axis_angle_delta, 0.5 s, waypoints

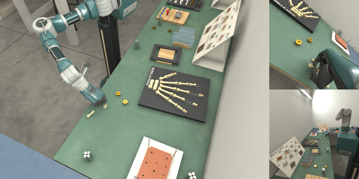R 349 -552 21, 0 -1 -100, 96 27 -1, 0, tips 18 37 106, 19 54 108, 6 44 64, -10 41 57, -22 40 52. Base. Camera 845 -867 877, -38 47 -80, 79 62 -1

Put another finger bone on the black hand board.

position: 0.0 0.1 0.5; rotation: 0.73 0.66 -0.18 0.1; gripper: 0.0; thumb: 0.1 0.4 -0.2; index: 0.1 -0.6 -0.4; middle: 0.0 0.1 -0.1; ring: -0.1 0.1 -0.1; little: 0.0 0.1 -0.1
base: 0.0 0.0 0.0
